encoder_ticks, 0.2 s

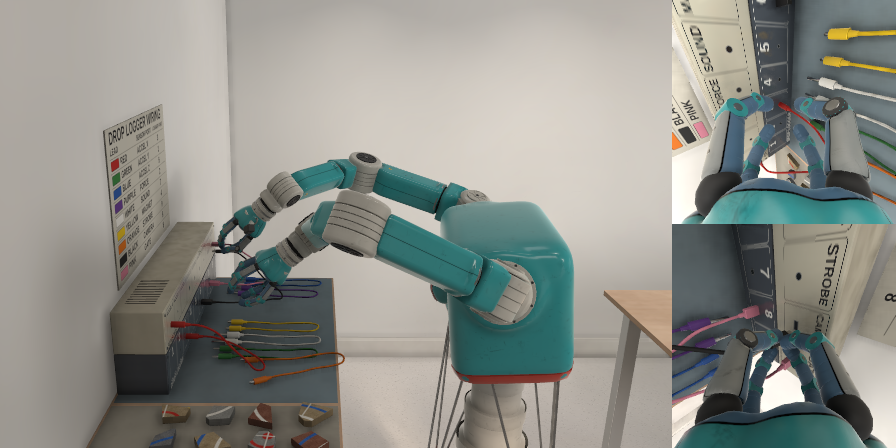R joints 108 38 -83 76 -113 62 -72, 688 -68 136, 72 10 -69, 57 -64 51, 5, tips 0 -11 123, 3 0 118, 0 7 120, -20 0 125. L joints 122 53 -104 111 -120 70 -33, 585 158 116, 76 11 -64, -35 -76 -54, 35, tips 0 24 123, 24 0 123, 0 -25 123, -24 0 123. Torso joints 279. Base. Camera 237 1364 650, 11 -95 -29, -99 -12 2
3282,2476,1098,2910,758,2756,1232,5,0,-11,123,3,0,118,0,7,120,-20,0,125,3433,2651,868,3316,688,2840,1675,35,0,24,123,24,0,123,0,-25,123,-24,0,123,279,0,0,2048

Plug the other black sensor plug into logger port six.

3289,2501,1100,2968,752,2774,1264,0,0,2,115,-6,0,112,0,-6,112,7,0,110,3433,2651,868,3315,688,2840,1675,35,0,24,123,25,0,123,0,-24,123,-24,0,123,279,0,0,2048
